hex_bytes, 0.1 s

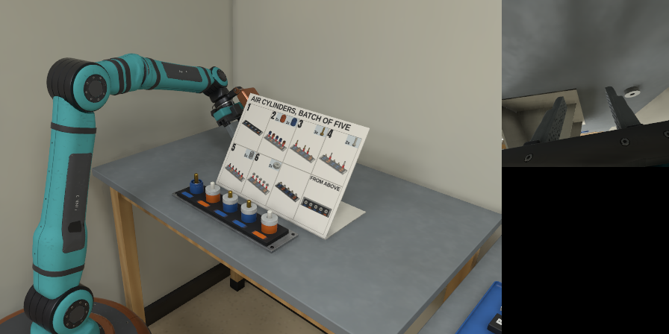R -19 592 1459, 49 79 -37, 60 0 80, 56. Base. Camera 664, 1 43 90, 100 -1 0

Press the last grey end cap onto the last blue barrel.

7458BC8BA81880681D7D9800800800
